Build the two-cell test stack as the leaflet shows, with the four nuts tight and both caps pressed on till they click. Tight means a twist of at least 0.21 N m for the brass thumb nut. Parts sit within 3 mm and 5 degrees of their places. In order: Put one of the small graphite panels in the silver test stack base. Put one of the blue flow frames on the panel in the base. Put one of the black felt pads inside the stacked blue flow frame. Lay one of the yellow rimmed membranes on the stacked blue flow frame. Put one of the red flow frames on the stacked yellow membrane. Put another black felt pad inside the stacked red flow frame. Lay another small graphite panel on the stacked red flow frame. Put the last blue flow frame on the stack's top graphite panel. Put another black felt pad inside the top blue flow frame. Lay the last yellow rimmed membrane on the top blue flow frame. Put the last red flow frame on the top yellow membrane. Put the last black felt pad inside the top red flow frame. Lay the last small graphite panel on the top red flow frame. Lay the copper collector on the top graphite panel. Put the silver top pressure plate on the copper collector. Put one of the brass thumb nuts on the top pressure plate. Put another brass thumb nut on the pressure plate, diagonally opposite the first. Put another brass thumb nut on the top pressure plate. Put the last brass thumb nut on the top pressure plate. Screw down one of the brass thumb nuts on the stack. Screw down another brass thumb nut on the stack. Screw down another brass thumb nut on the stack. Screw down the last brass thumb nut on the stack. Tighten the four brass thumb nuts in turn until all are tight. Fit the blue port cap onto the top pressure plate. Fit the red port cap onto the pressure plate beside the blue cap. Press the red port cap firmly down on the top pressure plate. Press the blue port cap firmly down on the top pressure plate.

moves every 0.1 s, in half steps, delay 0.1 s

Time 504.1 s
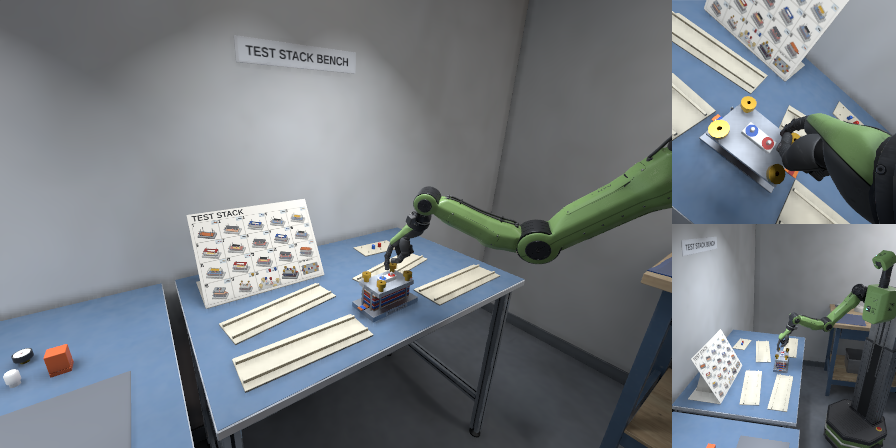C519 R558607460519596477440529574000t533578594i533607622m505540564r490537559e629572426

R507504519500512498500
R520504522500520498500i498502499
R540502521500526498500i495502499
R546498522500526498500i492498501
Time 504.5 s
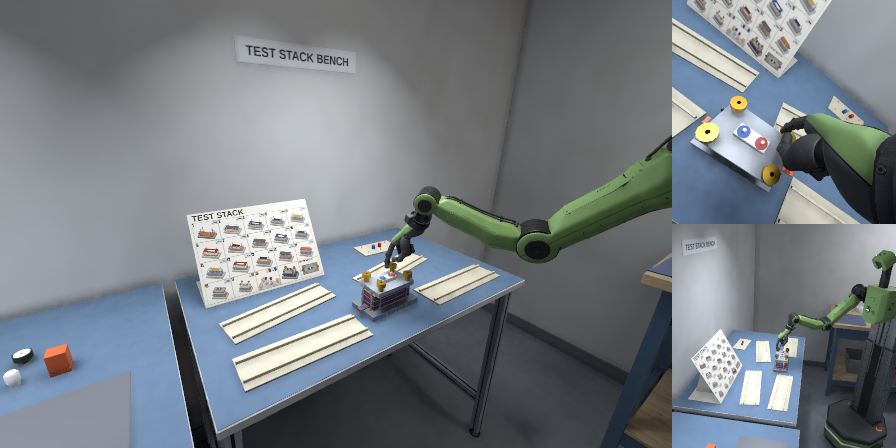C519 R560607463516595475449530581000t533578594i537617617m505540564r490537559e632572427

R536490520500520498500i490497502
R515480511500512500500i495493503
R501470504500506500500i500498501
R499472486500496498500
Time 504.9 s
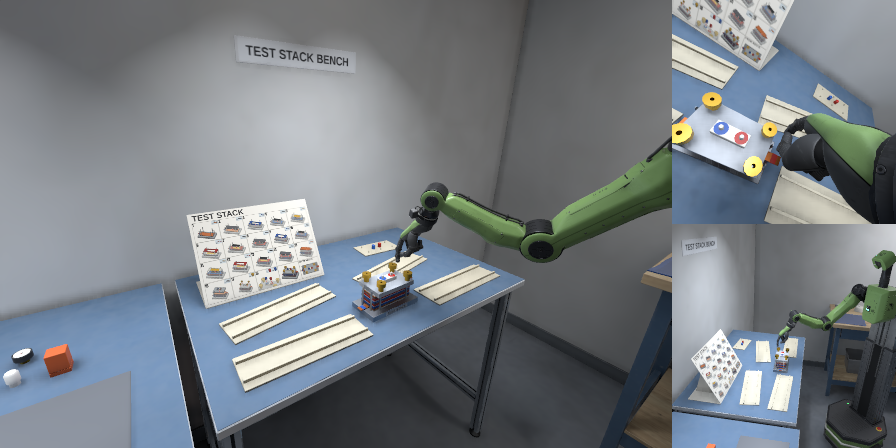C519 R565604466513595473458530585000t533578594i527610621m505540564r490537559e634572430

R503480462500484500500i502500500
R509488442500476500500i501500500
R512494436500472500500
R508502437500470500500
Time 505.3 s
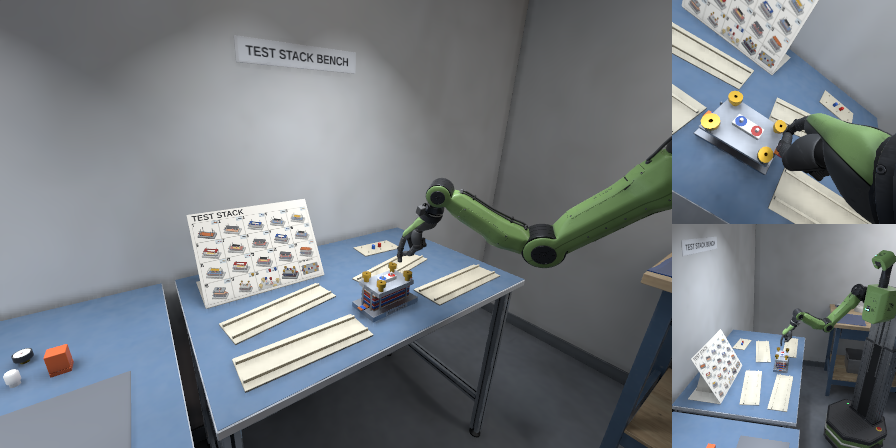C519 R566600455517595476445530578000t533578594i529610621m505540564r490537559e635576425

R506510439500470498500
R506516455500476498500
R503524479
R501526494
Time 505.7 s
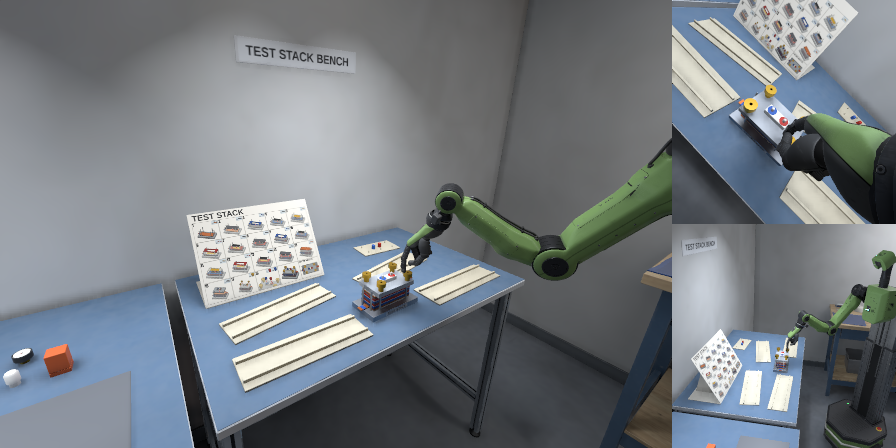C519 R568604446521595479433530567000t533578594i529610621m505540564r490537559e638581419

R502524500
R502518508500504500500
R501508520500512500500
R508500527500520500500
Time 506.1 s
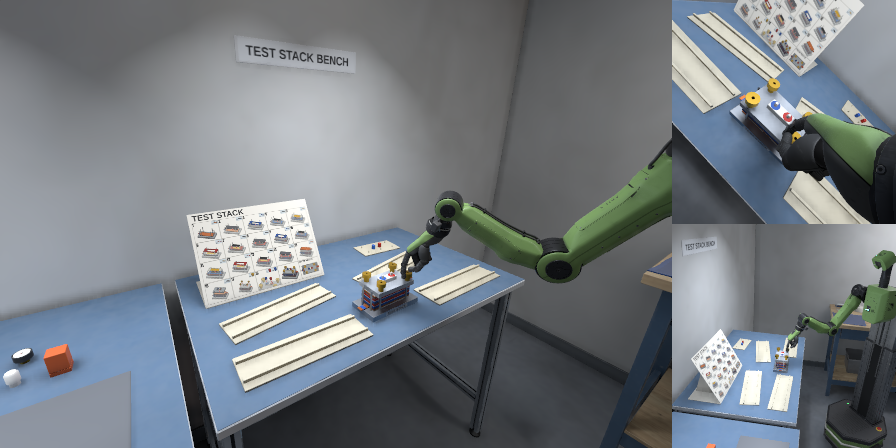C519 R568608448521595478435530570000t533578594i531607622m505540564r490537559e639581419

R524500531500526500500
R537500528500528500500i494505499
R549500523500524500500i488506499
R547500516501516498500i483505500
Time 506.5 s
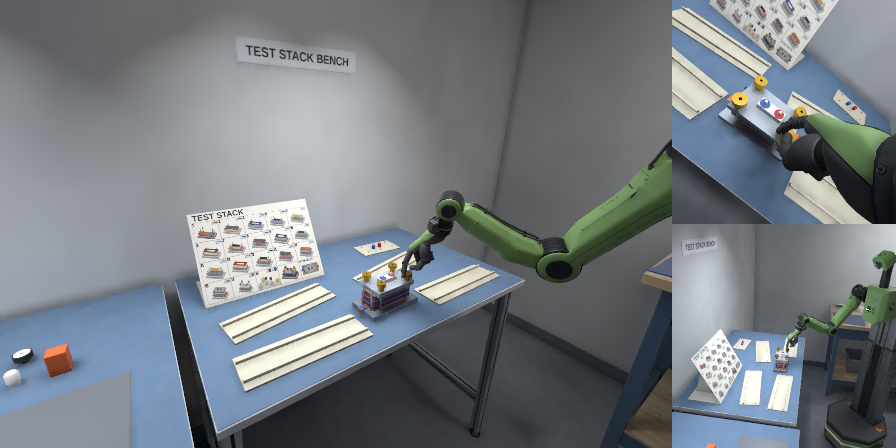C519 R570608448517595475444530577000t533578594i545609620m505540564r490537559e642582420

R538500505501504498500i479503501
R522500497501492498500i476501502
R500500492500484498500i477499502
R485500495499484496500i479497503
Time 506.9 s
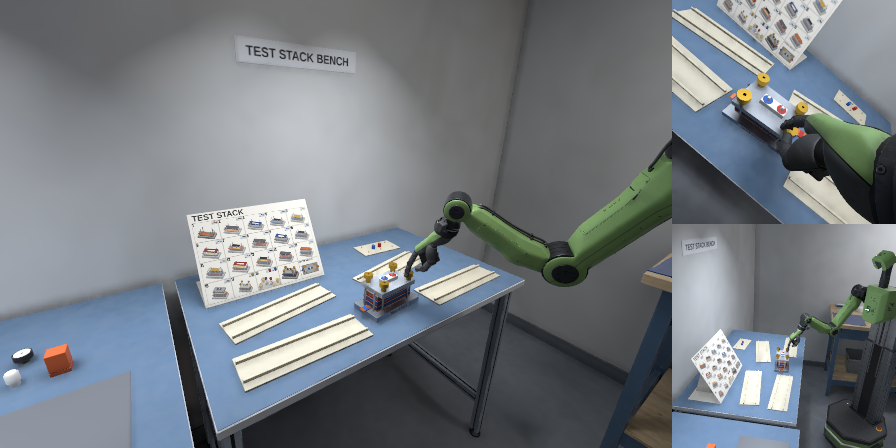C519 R572607446519596477437530572000t533578594i533619617m505540564r490537559e643584418

R476502504500488498500i485494503
R479502515500498498500i491492503
R490502527500512500500i494492502
R506500534500522500500i496494501
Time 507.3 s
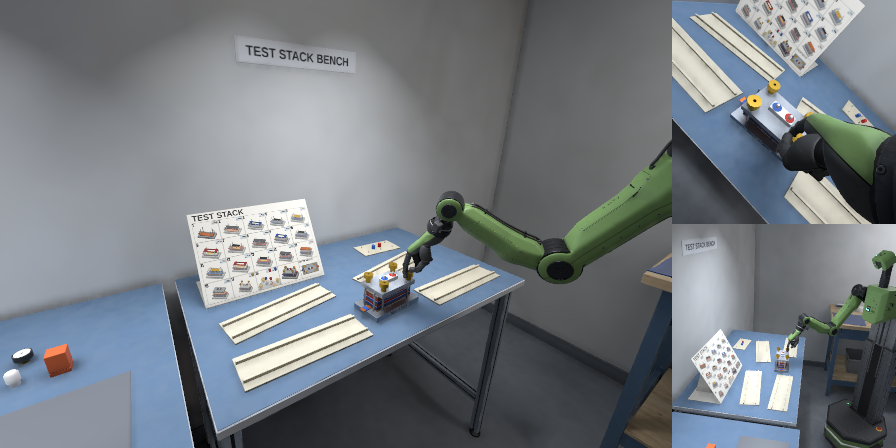C519 R568608447520595478434530569000t533578594i522607622m505540564r490537559e639581419

R527500535500528500500i496498500
R543500533500530498500i495500500
R554500528501526498500i493503499
R551502517501516498500i491503499
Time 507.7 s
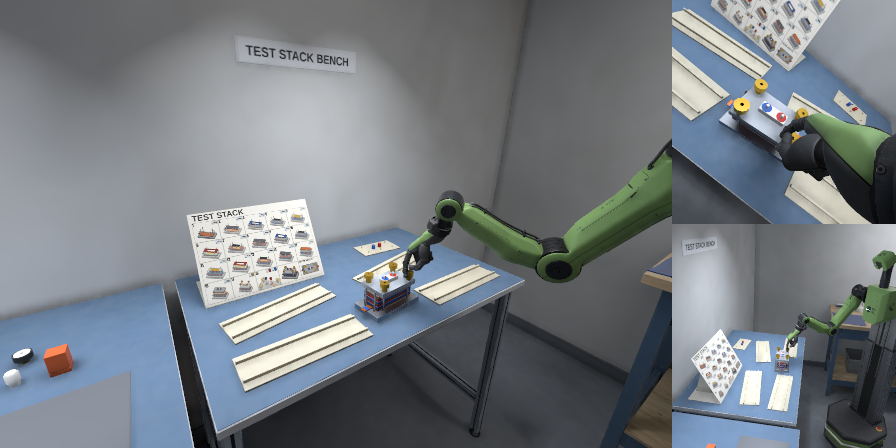C519 R570607448517595475444530577000t533578594i536605622m505540564r490537559e642582420

R542502504501504498500i487503499
R521502495501492496500i485501500
R500502492499484496500i483498502
R482500494499482496500i485494503
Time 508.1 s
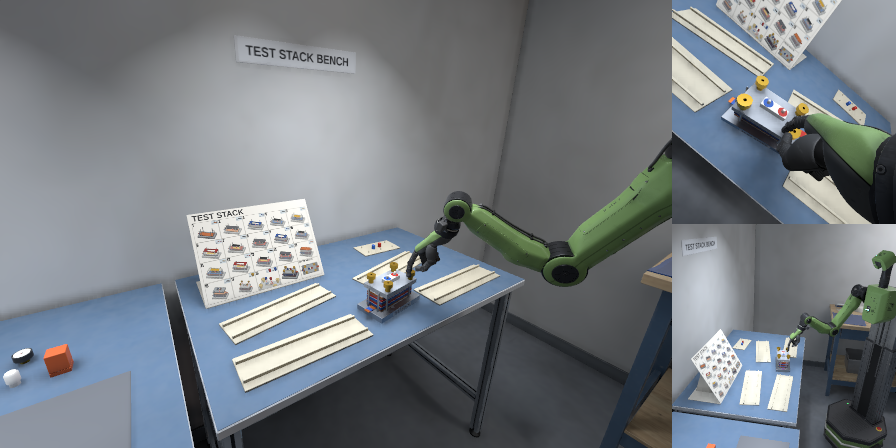C519 R572607446519595477437530572000t533578594i528614619m505540564r490537559e643584418

R474500502500488498500i488495502
R477500514500500500500i494496501
R492500527500514500500i505500500
R504500526500518500500i509502499
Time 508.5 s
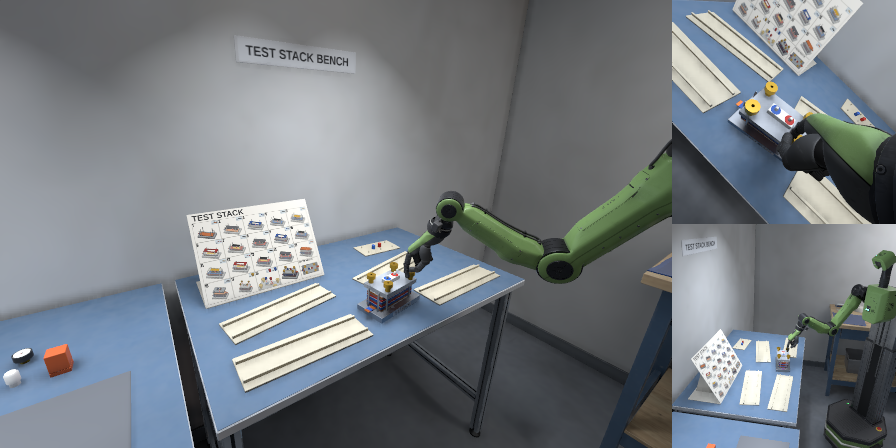C519 R568608448520595477436531571000t533578594i521604623m505540564r490537559e639581419

R507500519i507504499
hold
Ri502506498
R503500503500502500500i501506498
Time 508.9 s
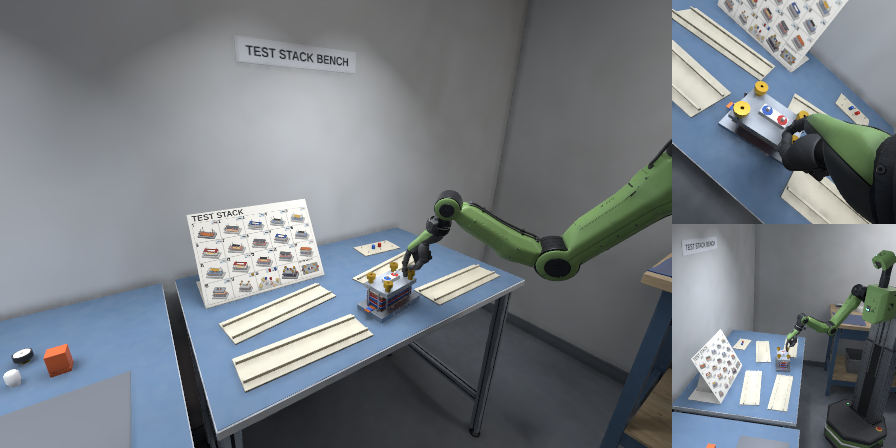C519 R569608450519595476439531573000t533578594i529608622m505540564r490537559e639581421

R518498506500512500500
R542496513500526500500i500501500
R547492516500530500500i497498501
R536486520500524500500i492496503
